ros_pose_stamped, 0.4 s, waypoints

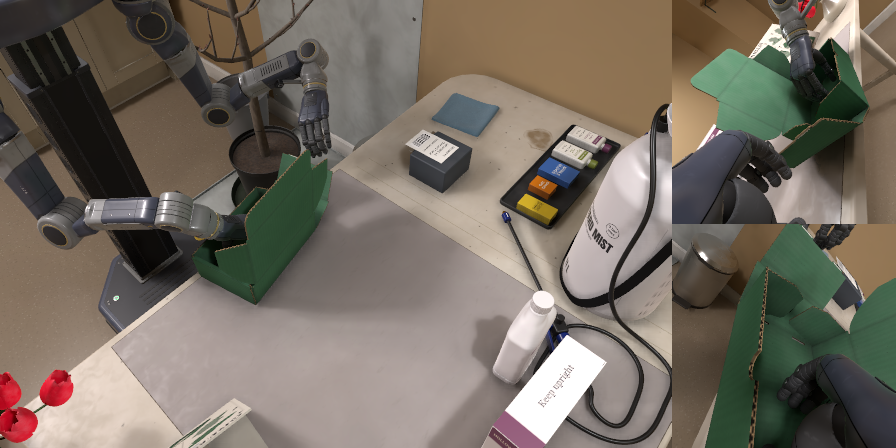R 495 66 768, 17 -1 -99, 19 98 2, 45, tips 15 17 124, 21 77 126, 4 78 125, -13 78 121, -28 80 109. L 434 367 848, 43 -14 -89, -45 82 -35, 39, tips 15 -19 124, 21 -73 125, 4 -74 126, -12 -74 122, -28 -76 109. Base. Camera 1181 -284 1719, -47 44 -76, 73 68 -6
right_pose: {position: {x: 0.4948, y: 0.0660, z: 0.7683}, orientation: {x: 0.098, y: 0.992, z: 0.002, w: 0.084}}
right_gripper: {position: 0.0453}
right_thumb: {thumb_x: 0.0148, thumb_y: 0.0171, thumb_z: 0.1240}
right_index: {index_x: 0.0207, index_y: 0.0771, index_z: 0.1256}
right_middle: {middle_x: 0.0037, middle_y: 0.0775, middle_z: 0.1252}
right_ring: {ring_x: -0.0125, ring_y: 0.0780, ring_z: 0.1215}
right_little: {little_x: -0.0277, little_y: 0.0799, little_z: 0.1091}
left_pose: {position: {x: 0.4338, y: 0.3666, z: 0.8475}, orientation: {x: -0.269, y: 0.935, z: -0.130, w: 0.192}}
left_gripper: {position: 0.0394}
left_thumb: {thumb_x: 0.0147, thumb_y: -0.0193, thumb_z: 0.1239}
left_index: {index_x: 0.0208, index_y: -0.0735, index_z: 0.1252}
left_middle: {middle_x: 0.0040, middle_y: -0.0738, middle_z: 0.1256}
left_ring: {ring_x: -0.0124, ring_y: -0.0742, ring_z: 0.1216}
left_little: {little_x: -0.0276, little_y: -0.0764, little_z: 0.1089}
base: {forward: 0.0000, left: 0.0000, turn_left: 0.000}

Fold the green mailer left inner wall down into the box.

right_pose: {position: {x: 0.4935, y: 0.0598, z: 0.7537}, orientation: {x: 0.097, y: 0.992, z: -0.016, w: 0.078}}
right_gripper: {position: 0.0440}
right_thumb: {thumb_x: 0.0158, thumb_y: 0.0131, thumb_z: 0.1250}
right_index: {index_x: 0.0215, index_y: 0.0671, index_z: 0.1235}
right_middle: {middle_x: 0.0031, middle_y: 0.0779, middle_z: 0.1260}
right_ring: {ring_x: -0.0126, ring_y: 0.0779, ring_z: 0.1215}
right_little: {little_x: -0.0279, little_y: 0.0799, little_z: 0.1090}
left_pose: {position: {x: 0.4348, y: 0.3659, z: 0.8476}, orientation: {x: -0.268, y: 0.936, z: -0.127, w: 0.192}}
left_gripper: {position: 0.0395}
left_thumb: {thumb_x: 0.0145, thumb_y: -0.0194, thumb_z: 0.1239}
left_index: {index_x: 0.0212, index_y: -0.0729, index_z: 0.1248}
left_middle: {middle_x: 0.0040, middle_y: -0.0740, middle_z: 0.1256}
left_ring: {ring_x: -0.0128, ring_y: -0.0744, ring_z: 0.1220}
left_little: {little_x: -0.0273, little_y: -0.0763, little_z: 0.1087}
base: {forward: 0.0000, left: -0.0003, turn_left: 0.000}
